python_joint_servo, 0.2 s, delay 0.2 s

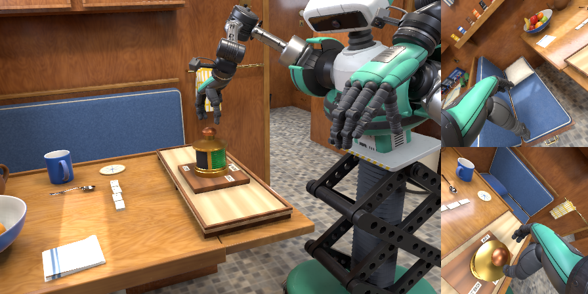R joints 142 32 -118 110 97 -105 143, 486 -169 211, 0 0 -100, 23 -97 0, 62, tips 15 8 124, 24 86 125, 7 85 125, -10 41 61, -22 40 55. L joints 28 67 35 124 77 -110 20, 410 400 300, 0 0 -100, -100 0 0, 96, tips 15 12 123, 21 -106 124, 4 -106 125, -13 -107 122, -28 -104 102. Torso joints 155. Base. Camera 807 832 471, -31 -89 -32, -94 35 -5
right.servo_j([2.485, 0.562, -2.055, 1.917, 1.692, -1.839, 2.493])
right.gripper.move(0.062)
right.move_thumb(0.015, 0.008, 0.124)
right.move_index(0.024, 0.086, 0.125)
right.move_middle(0.007, 0.085, 0.125)
right.move_ring(-0.010, 0.041, 0.061)
right.move_little(-0.022, 0.040, 0.055)
left.servo_j([0.485, 1.165, 0.609, 2.165, 1.345, -1.912, 0.355])
left.gripper.move(0.096)
left.move_thumb(0.015, 0.012, 0.123)
left.move_index(0.021, -0.106, 0.124)
left.move_middle(0.004, -0.106, 0.125)
left.move_ring(-0.013, -0.107, 0.122)
left.move_little(-0.028, -0.104, 0.102)
torso.move(0.155)
base.move(0.000, 0.000, 0.000)

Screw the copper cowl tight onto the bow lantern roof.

right.servo_j([2.648, 0.933, -2.046, 2.232, 1.499, -1.766, 2.002])
right.gripper.move(0.063)
right.move_middle(0.007, 0.086, 0.125)
right.move_ring(-0.010, 0.040, 0.066)
right.move_little(-0.021, 0.039, 0.058)
left.servo_j([0.483, 1.163, 0.609, 2.166, 1.342, -1.912, 0.354])
